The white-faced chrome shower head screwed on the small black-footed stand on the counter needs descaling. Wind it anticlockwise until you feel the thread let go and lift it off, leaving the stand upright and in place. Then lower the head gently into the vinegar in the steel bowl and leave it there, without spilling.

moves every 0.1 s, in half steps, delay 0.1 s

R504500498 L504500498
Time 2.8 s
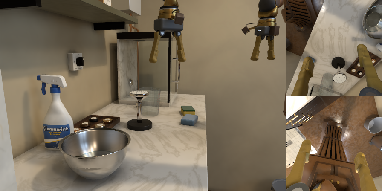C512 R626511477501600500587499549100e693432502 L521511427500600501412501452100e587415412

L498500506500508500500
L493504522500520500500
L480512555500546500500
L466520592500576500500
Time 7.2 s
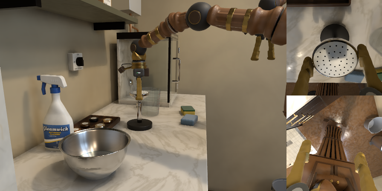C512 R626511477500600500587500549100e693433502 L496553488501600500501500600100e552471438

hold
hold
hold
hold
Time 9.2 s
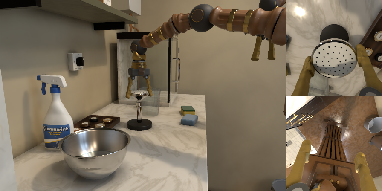C512 R626511476500600500587500549100e693433502 L496553489500600501412500452094e555472442

L521516477494354496500
L521516477494354496500
L521516475494354496500
L521516475496352496500
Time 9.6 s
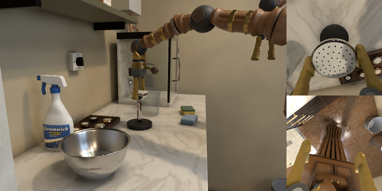C512 R626511477500600500587500549100e693433502 L496553490500600500479500402093e556472444

L521516473496352496500
L521516473496352496500
L521516473496352496500
L521516471496352496500
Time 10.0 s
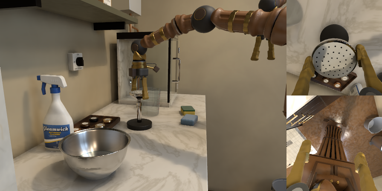C512 R626511477500600500587500549100e693433502 L496553490499600500561500420093e558472446

L521516471496352496500
L519516471496354496500
L519516471496354496500
L519516471496358496500
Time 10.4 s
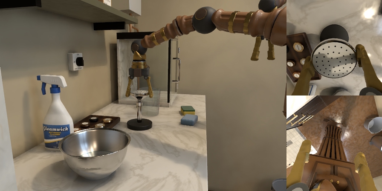C512 R626511477500600500587500549100e693433502 L496553490500600500600500494093e560472448

L519512471496382496500
L519508471496412496500
L519508471498448496500
hold
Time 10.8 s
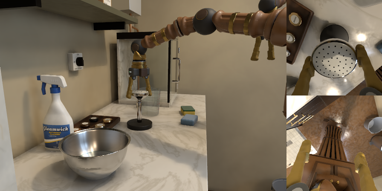C512 R626511477501600500587500549100e693433502 L496553490500600500584500555093e561473449

hold
hold
hold
L517506477500498498500
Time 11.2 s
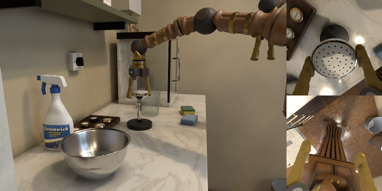C512 R626511477501600500587500549100e693433502 L496553490500600500580500560093e561473449

hold
hold
hold
L517506477498498498514
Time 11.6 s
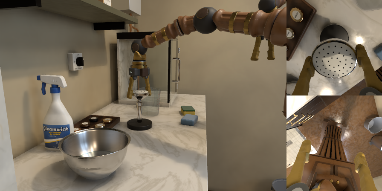C512 R626511477501600500587500549100e693433502 L496553490500600500580500560093e561472449

hold
hold
hold
L515504479498502496500
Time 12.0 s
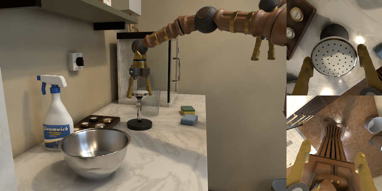C512 R626511477500600500587500549100e693433502 L496552489499600500580501560100e561472449

L515494475498514494500
L515484473498536494500
L515482473498570494500
L517486475498602494500
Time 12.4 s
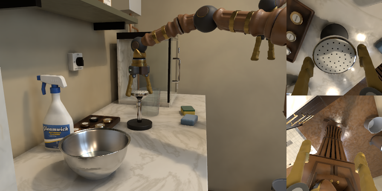C512 R626511477500600500587500549100e693433502 L496550489500600500588500548100e561471449

L517496477500626496500
L517504479500638496500
L517508477500644496500
L517508479500646496500
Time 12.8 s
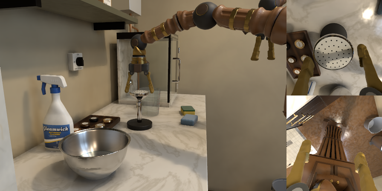C512 R626511477500600500587500549100e693433502 L496548489500600500597500475100e560469447

L519508479500648496500
L521508481500648496500e484558501
L519508481498648496500
L519508483498648496500
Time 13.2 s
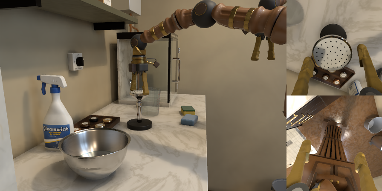C512 R626511477500600500587500549100e693433502 L496548489500600500541500409100e558468445

L519508481500648496500
L519508479500648494500
L519508479500650496500
L519508481500650496500
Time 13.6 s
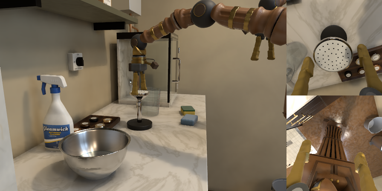C512 R626511477500600500587500549100e694433502 L496547489500600500455500411100e557468443

L519508483500650496500e488558511
L517508483500648496500
L517508485500648496500
L519508483500650496500
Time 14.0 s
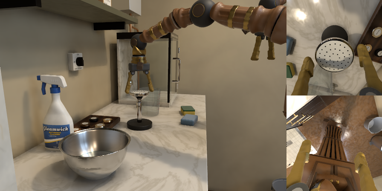C512 R626511477500600500587500549100e693433502 L496548489501600500402501479100e556467442

L517506483500650496500
L519506483500650496500
L519508483500648496500
L521512483500642496500
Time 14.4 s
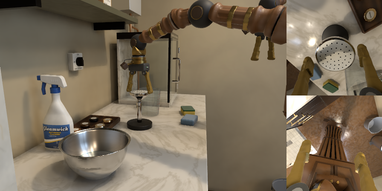C512 R626511477501600500587500549100e693433502 L496548489501600499423501564100e554468440

L519520481500628496500
L519526483500608498500
L519532483500578498500
L519530483500550498480
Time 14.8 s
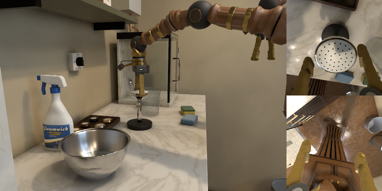C512 R626511477500600500587500549100e693433502 L496550489501600499485501599100e552469438

L519522483
hold
L519514475
L519516475496494496500
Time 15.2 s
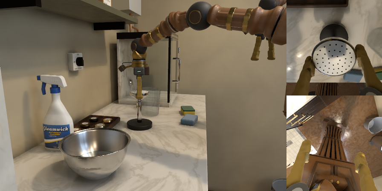C512 R626511477500600500587500549100e693433502 L496552490501600500501500600093e552470438

L519522475496476496500
L517526475496448498500
L517526475494412498500
L517526475494382498500
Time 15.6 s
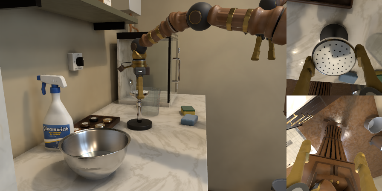C512 R626511477500600500587500549100e693433502 L496552490501600500484500599093e552471438

L519524473494364498500
L519524473494358496500
L519524473494356496500
L521524473494356496500
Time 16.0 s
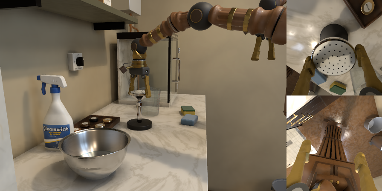C512 R627511477500600500587500549100e693433502 L496552490500600501419500559093e553470440

L521526471494356496500
L521524471494356496500
L521524471494356496500
L521524471494356494500
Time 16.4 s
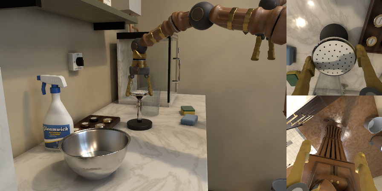C512 R626511477500600500587500549100e693433502 L496551490499600501402500479093e555470441

L523524471494356494500
L523526471494356494500
L523526473496356496500
L521526473496354496500
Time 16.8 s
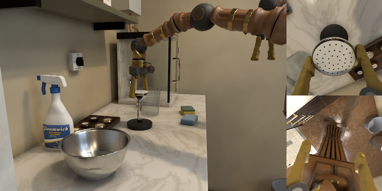C512 R626511477500600500587500549100e693433502 L496551490500600500450500413093e556471444

L521526473496354496500
L519526473496356496500
L519526473494356496500
L519526473494356498500
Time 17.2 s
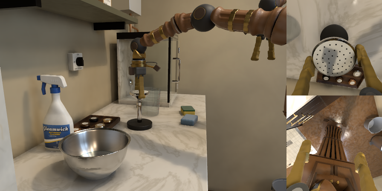C512 R626511477500600500587500549100e693433502 L496551490500600500532500405093e557471445

L519526473494356498500
L519526473494354498500
L519526473494354496500
L519526473494354496500
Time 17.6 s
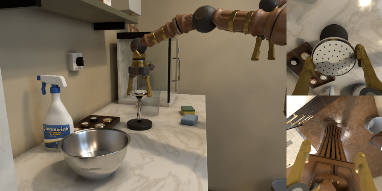C512 R626511477500600500587500549100e693433502 L496551490500600500592500460093e559472447

L519526473494354496500
L519524473494364496500
L519518473496390496500
L519514473496424496500
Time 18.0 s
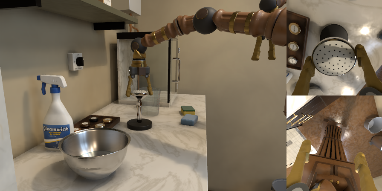C512 R627511476500600500587500549100e693433502 L496551490500600500592500538093e560473448

L517514473496456496500
hold
hold
hold
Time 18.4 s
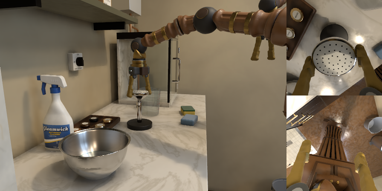C512 R626511477500600500587500549100e693433502 L496551490501600500581500559093e561473449

hold
L515508477500498498500
hold
hold
hold
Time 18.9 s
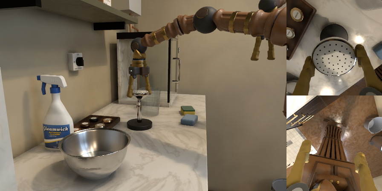C512 R626511477500600500587500549100e693433502 L496551490500600500581500559093e561472449

L515508477498496498514
hold
hold
L517506481
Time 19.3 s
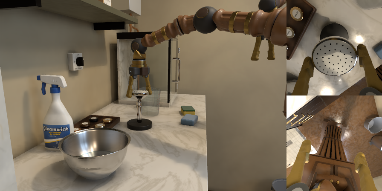C512 R626511477500600500587500549100e693433502 L496551489500600500581500559100e561472449

L517504481498500496500
L517498477498510494500
L515490473498530494500
L517486473498564496500
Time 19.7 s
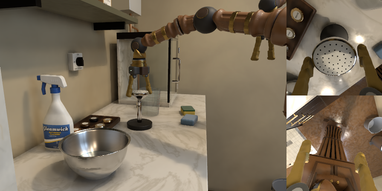C512 R626511477500600500587500549100e693433502 L496551490501600499582500558100e561472449

L519488475500596496500
L519496479500622496500
L517502479500636496500
L517508479500644496500
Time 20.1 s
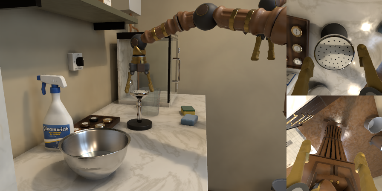C512 R626511477500600500587500549100e693433502 L496547489501600499599500511100e560469447

L519510479500646494500
L519510479500648494500
L519510479500648496500e484558501
L519512477500648496500
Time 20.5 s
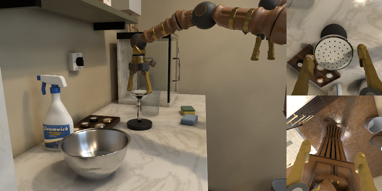C512 R626511477500600500587500549100e693433502 L496547489501600500572499430100e558469445

L521512479500648496500
L521510479500648496500
L519510479500648496500
L519510479500648496500
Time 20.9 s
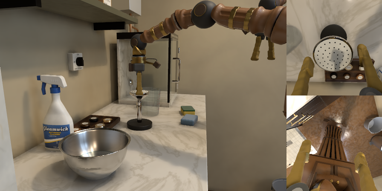C512 R626511477500600500587500549100e693433502 L496547489500600500491500400100e558468444

L519510481500648496500
L519508483500650496500
L519508483500650496500e490564508
L517508481500650496500
